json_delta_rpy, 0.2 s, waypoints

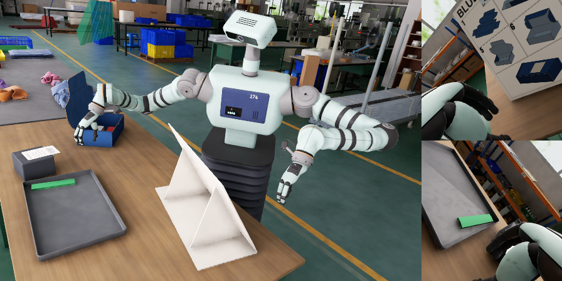R 305 -577 919, -1 0 -100, 90 -43 -1, 42, tips 12 12 105, 18 66 105, 3 67 105. L 461 192 942, 0 0 -100, -93 38 0, 32, tips 12 -17 104, 18 -61 105, 4 -62 105. Base. Camera 1299 93 1462, -90 -16 -40, -22 97 10

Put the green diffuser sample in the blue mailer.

{"right": {"position": {"x": 26.1, "y": 2.3, "z": -0.8}, "rotation": {"roll": -0.1, "pitch": -0.4, "yaw": 8.5}, "thumb": {"thumb_x": -0.4, "thumb_y": -0.6, "thumb_z": 0.0}, "middle": {"middle_x": 0.0, "middle_y": 0.1, "middle_z": -0.1}}, "left": {"position": {"x": 0.1, "y": 0.1, "z": -0.1}, "rotation": {"roll": 0.0, "pitch": -0.1, "yaw": 0.0}, "grip": 0.39, "thumb": {"thumb_x": 0.2, "thumb_y": -0.2, "thumb_z": 0.0}, "index": {"index_x": 0.0, "index_y": -0.3, "index_z": -0.1}, "middle": {"middle_x": 0.0, "middle_y": -0.1, "middle_z": 0.0}}}
